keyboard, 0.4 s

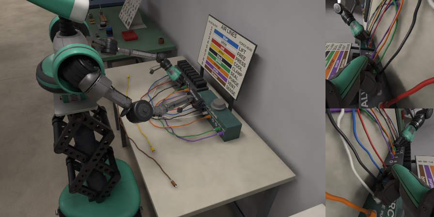R 211 941 1207, 53 84 12, -34 7 94, 0, tips 19 35 107, 19 56 108, 7 45 63, -10 43 56, -22 42 51. L 112 944 1476, 54 83 15, -34 5 94, 0, tips 19 -37 105, 19 -55 109, 7 -45 63, -10 -43 56, -22 -42 51. Base. Camera 982, 0 61 79, 100 0 0

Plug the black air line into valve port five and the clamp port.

R> a10 f2 s2 x1 L> a8 f2 s5 B 1 0 0.0
